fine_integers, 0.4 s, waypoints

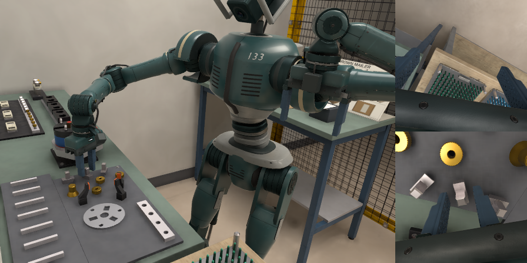R 468 -284 31, 0 0 -100, 97 23 0, 34. L 253 291 302, 0 0 -100, 0 100 0, 110. Base. Camera 934 519 536, -72 -58 -38, -64 76 6
46758,-28368,3115,19404,24654,28,3399,25286,29070,30192,-32,31405,-23,11000,0,0,0

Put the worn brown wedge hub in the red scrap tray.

46205,-30520,8954,19413,24650,27,3399,25292,29094,30180,-32,31407,-24,11000,-5,6,3
